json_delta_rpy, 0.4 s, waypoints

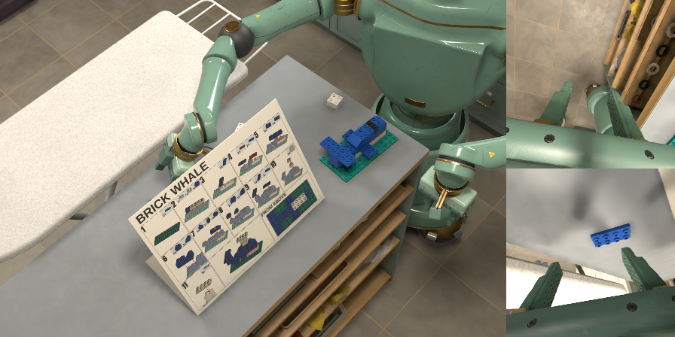R 721 -471 905, 36 -45 -82, 78 63 0, 80. L 554 166 915, -1 1 -100, -29 -96 0, 48. Base. Camera 1314 177 2179, -46 -30 -83, -43 90 -8

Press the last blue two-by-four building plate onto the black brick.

{"right": {"position": {"x": 46.2, "y": 5.2, "z": -15.5}, "rotation": {"roll": -1.4, "pitch": -2.1, "yaw": 6.8}}, "left": {"position": {"x": -0.3, "y": -0.1, "z": 0.2}}}
